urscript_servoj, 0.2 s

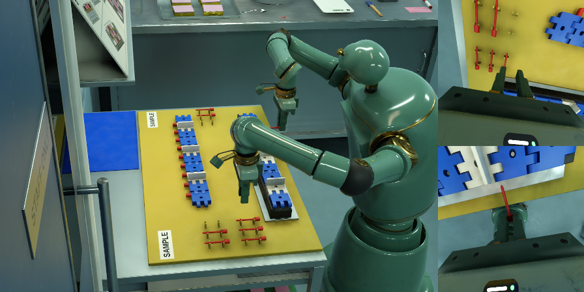R joints 131 27 -86 119 -104 112 49, 426 -70 68, 0 1 -100, 11 -99 -1, 10. L joints 140 51 -105 80 -118 127 -11, 595 356 105, -1 0 -100, 10 -99 0, 22. Torso joints 134. Base. Camera 753 1572 1083, -6 -83 -56, -100 5 4
servoj([2.2803, 0.4795, -1.5077, 2.0773, -1.8163, 1.9575, 0.8630]) # right
rq_move(231) # right
servoj([2.4357, 0.8848, -1.8402, 1.3997, -2.0578, 2.2132, -0.1850]) # left
rq_move(203) # left
set_torso([0.134])
set_base([0.000, 0.000, 0.0000])

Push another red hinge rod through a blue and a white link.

servoj([2.2682, 0.4808, -1.5149, 2.0832, -1.8266, 1.9455, 0.8698]) # right
rq_move(255) # right
servoj([2.3908, 0.8773, -1.8903, 1.1968, -2.0741, 2.1556, -0.3594]) # left
set_base([0.000, 0.000, 0.0001])
